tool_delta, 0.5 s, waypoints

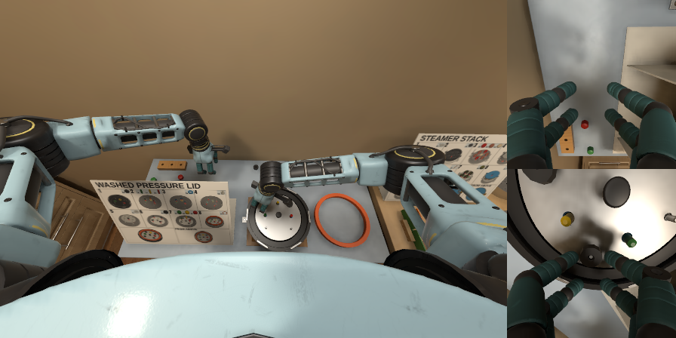R 34 638 221, -8 100 4, -47 0 -88, 28, tips 18 -22 131, 19 22 131, -19 18 129, -19 -18 129. L -170 573 339, 0 100 0, -3 0 -100, 34, tips 18 25 131, 19 -25 131, -19 -25 131, -19 25 131. Base. Head 0 60. Camera 730, 0 87 49, 100 0 0

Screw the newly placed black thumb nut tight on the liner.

R507514501491500397479t500507498i500492498m500494500r500505500 L500500500500500500499t500501500i500500500m500500500r500500500 B500500500
